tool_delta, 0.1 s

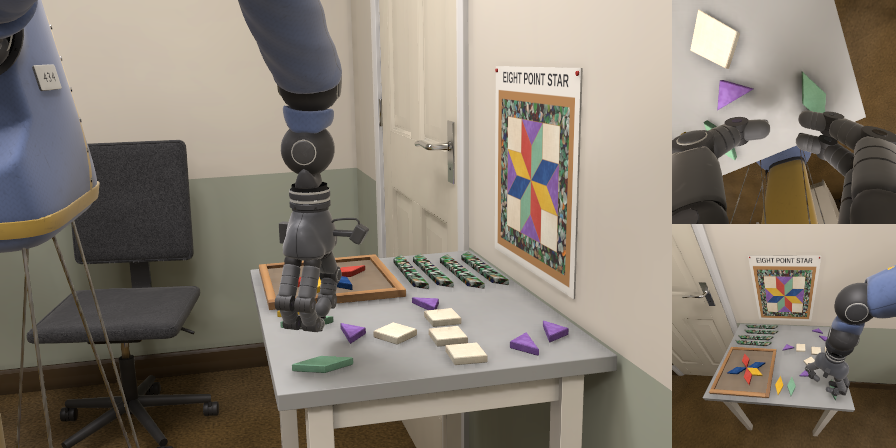R -48 393 1052, -1 100 1, -35 1 -94, 32, tips 0 -28 159, 15 26 160, -15 26 160. Base. Camera 446, -1 22 97, 100 4 0

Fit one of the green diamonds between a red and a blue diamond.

R516540506499501487500t500500500i500500500m500499500 B500500500
